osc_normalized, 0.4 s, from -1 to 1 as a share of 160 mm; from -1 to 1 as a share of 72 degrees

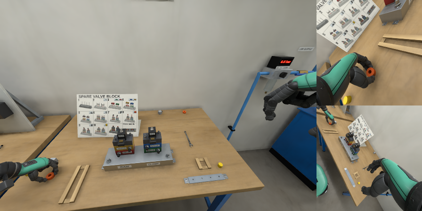R 271 -328 444, -1 -1 -100, 86 50 -1, 54, tips 15 13 124, 24 81 125, 6 81 125, -10 40 66, -21 39 60. L 462 488 16, 0 -1 -100, -86 52 -1, 22, tips 15 -29 124, 25 -67 125, 5 -67 125, -10 -40 60, -21 -40 54. Base. Camera 115 -10 601, 85 -10 -52, -11 -99 1

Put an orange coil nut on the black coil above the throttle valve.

[0.000, 0.000, 0.000, 0.000, 0.000, 0.000, -0.13, 0.000, 0.000, 0.000, 0.000, 0.000, 0.000, 0.000, 0.000, 0.000, 0.000, 0.000, 0.000, 0.000, 0.000, 0.000, 0.000, 0.000, 0.000, 0.000, 0.000, 0.000, 0.84, -0.007, 0.048, 0.029, 0.000, -0.026, 0.010, 0.002, -0.028, 0.013, 0.000, -0.003, -0.008, -0.006, -0.003, -0.017, 0.000, 0.000, 0.000]
